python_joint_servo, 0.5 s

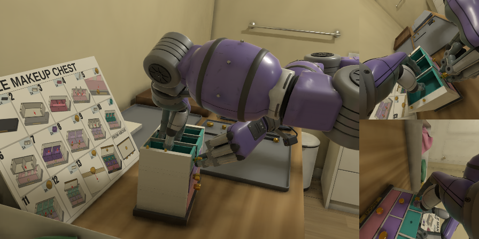R joints 116 9 -93 89 29 -40 -5, 614 182 133, 83 6 -55, -7 100 1, 3, tips 15 33 124, 16 57 126, 7 45 62, -10 43 56. L joints 119 21 -68 32 105 -82 -79, 688 158 137, 12 1 -99, -8 100 0, 24, tips 15 -27 124, 21 -66 125, 4 -66 125, -12 -67 122. Torso joints 333. Base. Camera 499 814 426, 24 -92 -32, -95 -28 9
right.servo_j([2.017, 0.154, -1.621, 1.558, 0.515, -0.696, -0.091])
right.gripper.move(0.003)
right.move_thumb(0.015, 0.033, 0.124)
right.move_index(0.016, 0.057, 0.126)
right.move_middle(0.007, 0.045, 0.062)
right.move_ring(-0.010, 0.043, 0.056)
left.servo_j([2.071, 0.367, -1.191, 0.561, 1.836, -1.436, -1.378])
left.gripper.move(0.024)
left.move_thumb(0.015, -0.027, 0.124)
left.move_index(0.021, -0.066, 0.125)
left.move_middle(0.004, -0.066, 0.125)
left.move_ring(-0.012, -0.067, 0.122)
torso.move(0.333)
base.move(0.000, 0.000, 0.000)

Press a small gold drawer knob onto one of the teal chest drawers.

right.servo_j([2.019, 0.154, -1.622, 1.551, 0.519, -0.689, -0.096])
right.gripper.move(0.000)
right.move_thumb(0.017, 0.045, 0.120)
right.move_index(0.018, 0.044, 0.121)
right.move_middle(0.006, 0.045, 0.063)
left.move_thumb(0.015, -0.028, 0.124)
